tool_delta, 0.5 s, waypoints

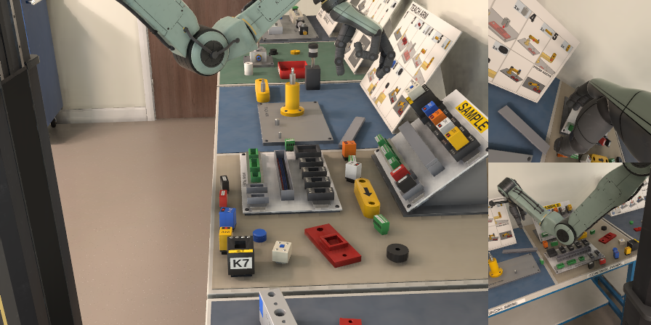R 273 416 1412, -4 99 -12, 97 0 -25, 75, tips 20 8 149, 30 101 150, 8 103 150, -13 48 80. Base. Camera 595, -1 42 91, 100 3 0

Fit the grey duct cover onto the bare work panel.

R556482616502491512476t500513500i500489500m500486500r500500500
